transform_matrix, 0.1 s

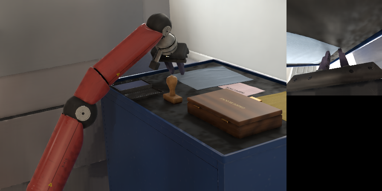R 559 -326 979, 61 -7 -79, 11 99 0, 26. Camera -946 -713 1412, 90 31 -32, 30 -95 -7
matrix: -0.787 0.111 0.608 0.559 0.088 0.994 -0.067 -0.326 -0.611 0.001 -0.791 0.979; gripper: 0.026

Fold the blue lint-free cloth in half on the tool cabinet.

matrix: -0.796 0.110 0.596 0.559 0.088 0.994 -0.066 -0.325 -0.599 0.000 -0.800 0.974
